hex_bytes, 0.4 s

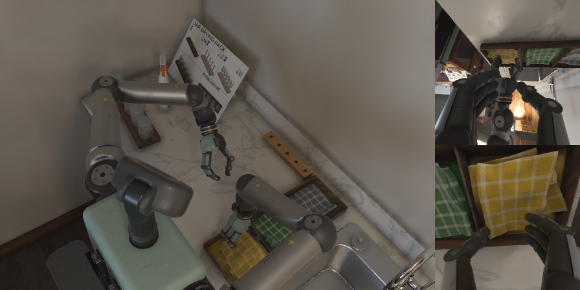R 181 1354 729, 1 100 -1, -81 0 -59, 62, tips 0 -40 145, 23 39 147, 0 39 146, -23 39 147. L 104 1211 887, 31 66 -68, 90 1 43, 30, tips 0 25 145, 23 -23 147, 0 -23 146, -23 -23 146. Base. Camera 2320, 6 76 64, 100 -8 0

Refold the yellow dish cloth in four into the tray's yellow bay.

7F980A92880080080082B800800800800800800800800800800800800800800800800800800C34800800800800800800800800800800800800800800800
